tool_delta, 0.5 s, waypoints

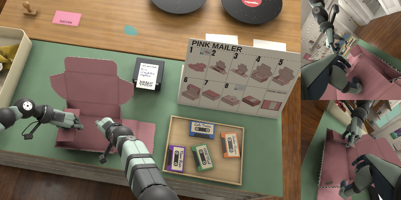R -150 987 275, 1 100 -3, -66 3 75, 35, tips 13 7 94, 13 72 94, 5 36 63, -8 34 55. L -279 1014 304, 22 97 -2, -97 23 10, 20, tips 14 -16 90, 14 -61 92, 5 -36 62, -8 -34 56. Base. Camera 1100, 1 92 38, 100 -1 0

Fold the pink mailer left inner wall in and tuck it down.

R462513499497499464501t500499501i500500500m500500500r500500500 L500501502498501500502t500502500i500500500m500500500r500500500 B499500500
